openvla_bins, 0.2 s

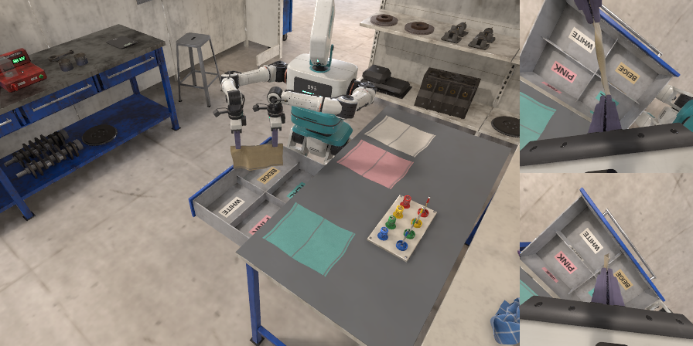R -103 -129 1695, 2 74 67, -6 -67 74, 2. L 71 -140 1700, 2 74 68, -6 -67 74, 2. Base. Camera 2052, -2 -74 -67

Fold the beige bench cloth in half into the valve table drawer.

128 128 128 128 128 128 0 128 128 128 128 128 128 1 128 128 121
